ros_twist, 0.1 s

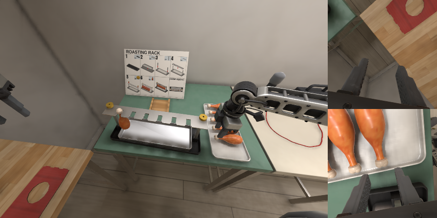R 372 -271 85, 0 0 -100, -98 19 0, 40. L 367 437 252, 0 0 -100, -46 89 0, 45. Base. Head -4 46. Camera 120 -6 504, 69 -5 -72, -7 -100 0

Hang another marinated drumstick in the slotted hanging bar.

right_twist: {linear: {x: -0.006, y: -0.003, z: -0.003}, angular: {x: 0.00, y: -0.06, z: -0.07}}
right_gripper: {position: 0.040}
left_twist: {linear: {x: 0.000, y: 0.000, z: 0.000}, angular: {x: 0.00, y: 0.00, z: 0.00}}
left_gripper: {position: 0.045}
cmd_vel: {linear: {x: 0.000, y: 0.000}, angular: {z: 0.00}}
head: {pan: 0.00, tilt: 0.00}
